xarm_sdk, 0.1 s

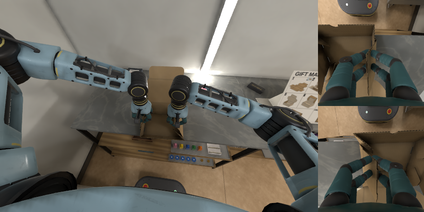R 406 -42 137, 2 -5 -100, 0 100 -5, 0, tips 19 -4 128, 19 8 131, -19 9 132, -19 -3 128. L 404 120 141, 3 4 -100, -2 100 4, 0, tips 18 5 129, 19 -7 131, -19 -7 131, -19 5 130. Base. Head 7 53. Camera 126 8 616, 60 7 -80, 12 -99 0
right.set_servo_cartesian([405.5, -41.8, 136.7, -176.9, 1.0, -179.9])
right.set_gripper_position(0)
right.move_thumb(18.5, -4.3, 128.2)
right.move_index(18.6, 8.1, 131.4)
right.move_middle(-18.6, 9.3, 131.7)
right.move_ring(-18.6, -2.8, 128.0)
left.set_servo_cartesian([404.3, 120.3, 141.3, 178.0, 1.5, -179.0])
left.set_gripper_position(0)
left.move_thumb(18.1, 5.1, 128.7)
left.move_index(18.6, -7.2, 130.8)
left.move_middle(-18.6, -7.1, 130.8)
left.move_ring(-18.6, 5.4, 129.6)
base.move(0.0, 0.0, 0.0)
head.move(6.9, 52.7)

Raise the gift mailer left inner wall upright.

right.set_servo_cartesian([407.5, -62.3, 137.6, -180.0, 0.9, -180.0])
right.move_thumb(18.5, -4.8, 127.7)
right.move_index(18.6, 8.2, 130.9)
right.move_middle(-18.6, 9.3, 131.3)
right.move_ring(-18.6, -3.3, 127.5)
left.set_servo_cartesian([402.8, 140.9, 139.3, 182.8, 1.4, -179.4])
left.move_thumb(18.1, 5.6, 128.2)
left.move_index(18.6, -7.3, 130.3)
left.move_middle(-18.6, -7.1, 130.3)
left.move_ring(-18.6, 5.4, 129.1)
base.move(0.0, 0.1, 0.0)
head.move(7.0, 52.7)
